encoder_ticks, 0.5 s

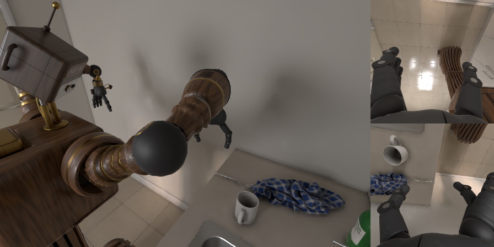R joints 15 124 108 -53 93 93, 387 -467 1196, 1 2 -100, -21 98 1, 94, tips 0 -59 145, 23 103 129, 0 53 146, -23 103 129. L joints -3 147 115 -36 67 -76, 434 370 1141, 0 0 -100, 0 -100 0, 126, tips 0 76 145, 23 -74 147, 0 -74 147, -23 -74 147. Torso joints 673. Camera -137 -731 1569, 72 53 -45, 59 -81 -2
2217,3455,3280,1443,3109,3106,94,0,-59,145,23,103,129,0,53,146,-23,103,129,2018,3717,3351,1634,2811,1186,126,0,76,145,23,-74,147,0,-74,147,-23,-74,147,673

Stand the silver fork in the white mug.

2119,3427,3235,1413,3034,2832,60,0,-45,145,23,102,130,0,30,146,-23,102,130,2018,3717,3351,1634,2811,1185,126,0,76,145,23,-74,147,0,-74,147,-23,-74,147,673
